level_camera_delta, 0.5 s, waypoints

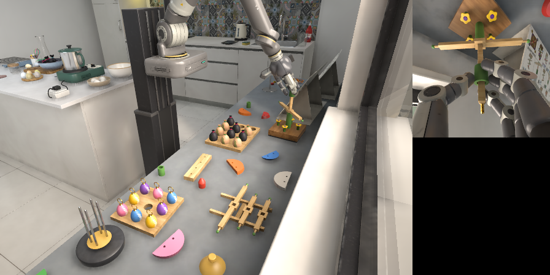R 397 405 1214, 51 85 9, -9 -6 99, 23, tips 0 -24 176, 30 8 177, 0 23 179, -30 3 177. Base. Camera 1451, -2 48 88, 100 3 0

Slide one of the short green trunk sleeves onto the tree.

R501538500500500500485t500503499i500500500m500495498r500500500 B500500500
